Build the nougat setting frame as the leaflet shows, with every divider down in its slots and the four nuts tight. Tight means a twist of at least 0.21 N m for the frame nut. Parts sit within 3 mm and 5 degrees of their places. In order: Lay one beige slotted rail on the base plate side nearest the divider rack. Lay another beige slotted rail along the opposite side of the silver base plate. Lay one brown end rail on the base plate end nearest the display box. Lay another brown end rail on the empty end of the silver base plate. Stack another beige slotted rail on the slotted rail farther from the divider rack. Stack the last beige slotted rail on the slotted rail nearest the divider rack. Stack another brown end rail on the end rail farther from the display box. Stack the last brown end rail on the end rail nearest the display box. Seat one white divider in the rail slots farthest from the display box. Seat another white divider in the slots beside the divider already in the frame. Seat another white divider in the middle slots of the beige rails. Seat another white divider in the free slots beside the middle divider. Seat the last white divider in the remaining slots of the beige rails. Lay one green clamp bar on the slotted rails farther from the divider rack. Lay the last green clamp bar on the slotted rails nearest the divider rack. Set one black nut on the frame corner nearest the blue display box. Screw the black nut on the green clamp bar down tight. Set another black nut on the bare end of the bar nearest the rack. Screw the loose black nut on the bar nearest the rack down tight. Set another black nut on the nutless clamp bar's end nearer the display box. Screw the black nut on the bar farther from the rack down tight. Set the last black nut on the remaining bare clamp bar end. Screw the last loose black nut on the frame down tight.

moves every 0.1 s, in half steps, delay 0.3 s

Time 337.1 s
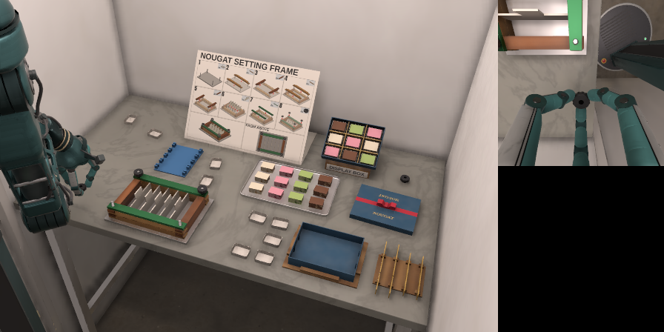C539 R387729506500600500422500437023t500480652i518510652m484509652e396683432

R598502464
R598502464
R600502465
R602502465
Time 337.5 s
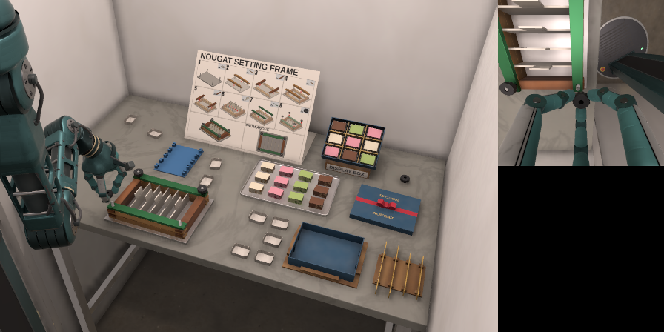C539 R408729499499600500422499437023t500480652i518510652m484509652e401684422

R604502466
R601502467
R594500469
R586500471
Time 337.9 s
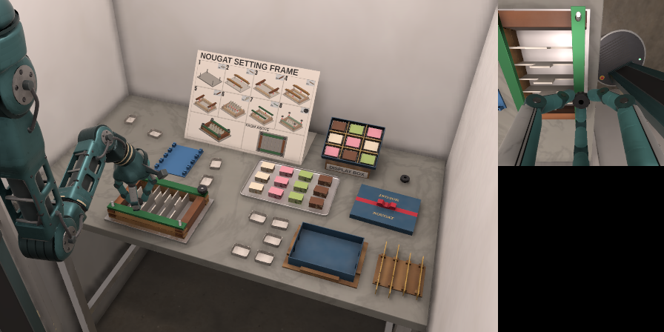C539 R430730491499600500422499437023t500480652i518510652m484509652e400684417

R563498477
R540498485
R519500493
hold
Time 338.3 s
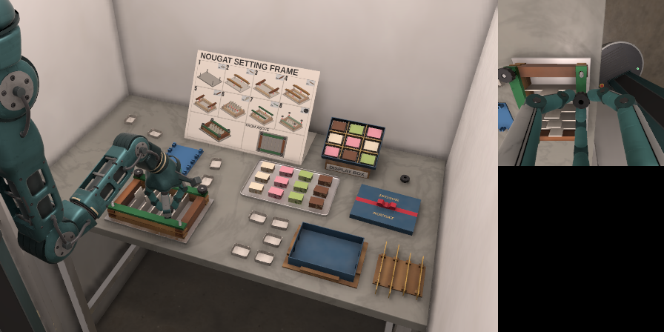C539 R450730485499600500422499437023t500480652i518510652m484509652e401684419

hold
hold
R500508500
R499518498502500499500
